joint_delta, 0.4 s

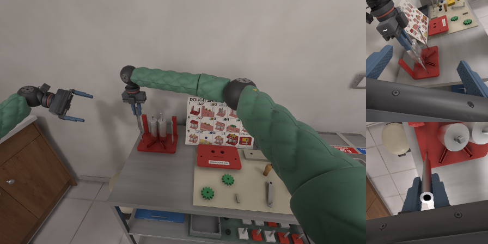R joints 87 13 -88 71 87 -90 75, 913 85 1104, 0 0 -100, -29 -96 0, 17. L joints 58 51 -48 83 136 -80 72, 848 299 1197, -11 -94 -31, -79 28 -55, 110. Torso joints 794. Base. Camera 154 -12 1569, 79 -17 -59, -20 -98 1

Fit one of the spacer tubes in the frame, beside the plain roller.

R452495488486461536493483 B500500500
